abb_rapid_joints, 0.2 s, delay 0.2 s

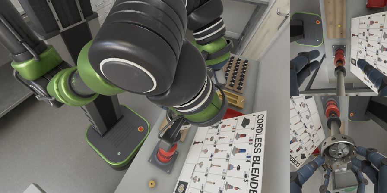R joints -7 8 126 -159 96 18, 480 -71 1151, -15 42 -90, -98 -16 9, 55, tips 0 -36 145, 12 41 147, -12 31 146. L joints -31 6 127 -20 -96 -157, 457 42 1123, 0 0 -100, 100 2 0, 73, tips 0 45 146, 12 -45 147, -12 -44 147. Torso joints 772. Base. Camera 521 -265 1434, -38 47 -79, 78 63 0
T_ROB_R: MoveAbsJ [-7.3,8.2,125.8,-159.5,96.2,18.0], vmax, fine, tool0;
T_ROB_R: g_MoveTo 54.7;
T_ROB_R: Set_thumb [0.0,-35.6,144.8];
T_ROB_R: Set_index [11.5,41.0,147.1];
T_ROB_R: Set_middle [-11.5,31.5,146.2];
T_ROB_L: MoveAbsJ [-30.5,5.6,126.8,-19.8,-96.3,-156.9], vmax, fine, tool0;
T_ROB_L: g_MoveTo 72.6;
T_ROB_L: Set_thumb [0.0,45.2,145.5];
T_ROB_L: Set_index [11.5,-44.5,146.9];
T_ROB_L: Set_middle [-11.5,-44.5,146.6];
Set_torso [772.2];
Set_base [0.0,0.0,0.0];

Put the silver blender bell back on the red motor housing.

T_ROB_R: MoveAbsJ [-7.3,7.0,124.9,-159.6,94.2,17.2], vmax, fine, tool0;
T_ROB_R: g_MoveTo 39.4;
T_ROB_R: Set_thumb [0.0,-14.0,139.8];
T_ROB_R: Set_index [11.5,14.4,142.2];
T_ROB_R: Set_middle [-11.5,15.8,141.5];
T_ROB_L: g_MoveTo 73.0;
T_ROB_L: Set_thumb [0.0,45.8,145.9];
T_ROB_L: Set_index [11.5,-44.4,147.0];
T_ROB_L: Set_middle [-11.5,-44.4,146.6];
Set_base [-0.1,0.0,0.0];
